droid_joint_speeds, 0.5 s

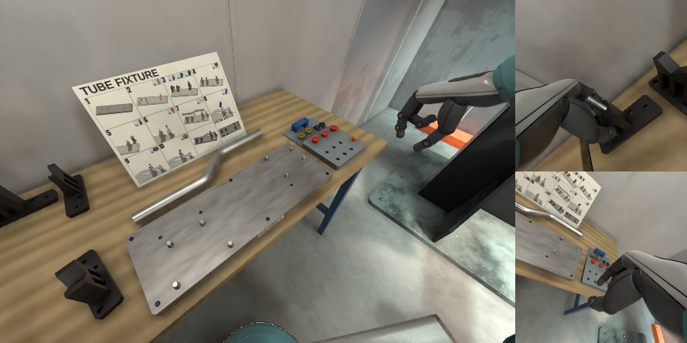R joints 68 94 -36 130 89 -74 30, 401 -358 1097, 0 1 -100, 98 18 0, 14, tips 15 26 124, 15 68 126, 6 44 74. L joints 64 74 -56 75 61 -56 35, 542 601 927, 0 0 -100, -86 -51 0, 34, tips 15 -22 125, 24 -71 125, 6 -72 125. Torso joints 284. Base. Camera 155 -13 1337, 66 -11 -75, -17 -99 0

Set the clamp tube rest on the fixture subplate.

[0.00, 0.00, 0.00, 0.00, 0.00, 0.00, 0.00, 0.85, 0.000, 0.000, 0.000, 0.000, 0.000, 0.000, 0.000, 0.000, 0.000, 0.00, 0.00, 0.00, 0.00, 0.00, 0.00, 0.00, 0.88, 0.004, -0.046, -0.013, -0.002, 0.023, -0.006, -0.001, 0.022, -0.007, 0.000, 0.000, 0.000, 0.000]
